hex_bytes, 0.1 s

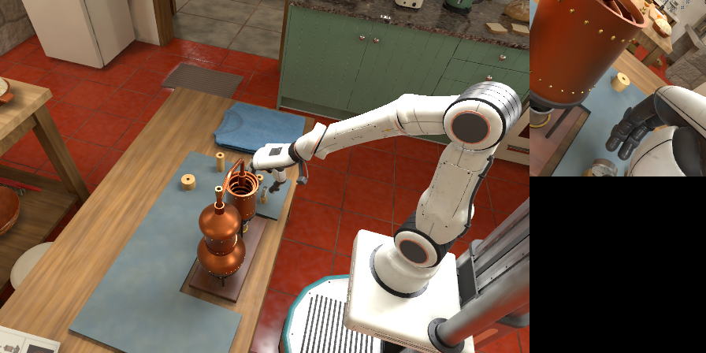R 66 901 740, -2 100 6, -95 -3 31, 31, tips 22 40 177, 33 93 178, 9 93 178, -14 57 94, -30 55 85. Base. Camera 998, 6 75 66, 100 -7 0

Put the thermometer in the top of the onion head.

8097F9838800800800C4D800800800800800800800800800800800800800800800800800800
